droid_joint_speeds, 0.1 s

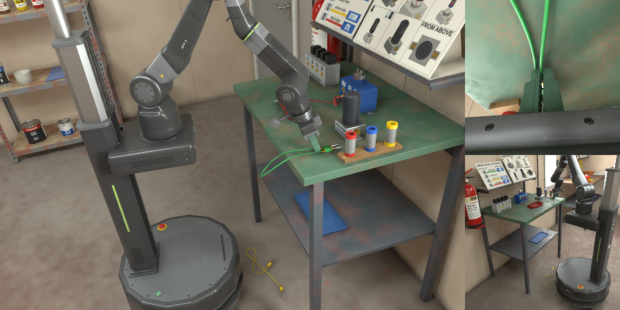R joints 22 48 88 16 26 -33, 567 -242 880, 34 -1 -94, 3 100 0, 3. Torso joints 495. Base. Camera 249 -1279 1570, 4 84 -54, 99 -12 -11

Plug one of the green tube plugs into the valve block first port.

[-0.03, -0.06, 0.03, 0.02, 0.05, -0.07, 1.00, 0.000, 0.000, 0.000, 0.00]
